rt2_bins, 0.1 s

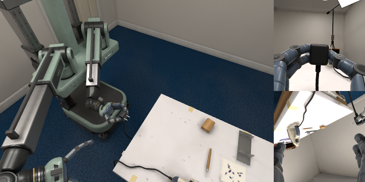R 609 -519 916, 54 73 -43, -70 67 25, 126, tips 0 -75 146, 12 74 147, -12 74 147. L 573 -274 865, 92 -6 38, -5 -100 -3, 29, tips 0 23 144, 12 -24 146, -12 -24 146. Camera 827 -564 1524, -32 54 -78, 86 51 0

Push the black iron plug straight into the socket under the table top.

0 128 128 128 128 128 128 0 128 128 128 128 128 128 128 128 128 126 124 128 126 126 132 225 128 128 128 128 128 128 128 128 128
